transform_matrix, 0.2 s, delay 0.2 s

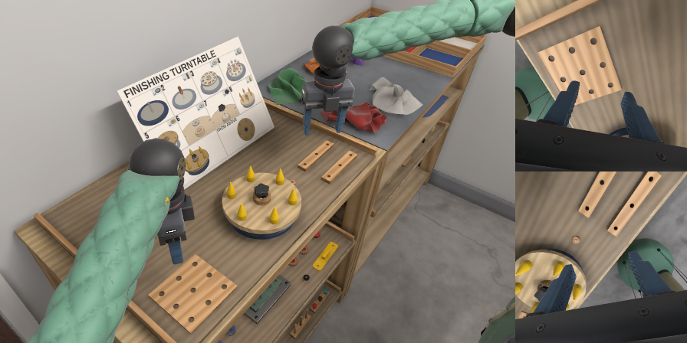R 694 -44 193, 0 0 -100, -50 -87 0, 70. L 643 402 133, 0 1 -100, 93 -36 0, 55. Camera 162 564 761, 59 -45 -67, -61 -80 0
right matrix: 0.865 -0.501 -0.002 0.694 -0.501 -0.865 -0.003 -0.044 0.000 0.003 -1.000 0.193; gripper: 0.070
left matrix: 0.357 0.934 -0.003 0.643 0.934 -0.357 0.007 0.402 0.006 -0.005 -1.000 0.133; gripper: 0.055

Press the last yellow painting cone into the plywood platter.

done
